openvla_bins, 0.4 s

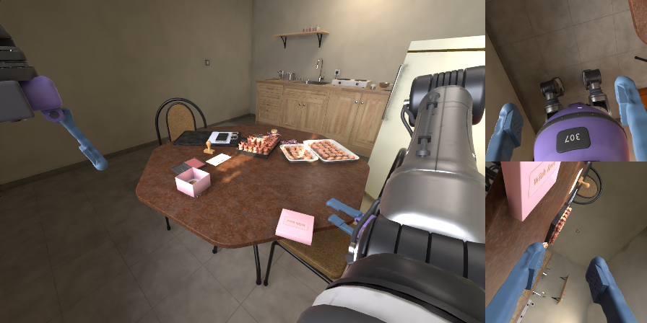R 267 146 557, -45 -30 84, -28 -85 -45, 48. L -262 20 260, 0 88 48, 68 -35 65, 100. Camera 493, 0 -88 -48

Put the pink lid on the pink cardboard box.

114 144 99 107 81 126 123 128 128 128 128 128 128 255
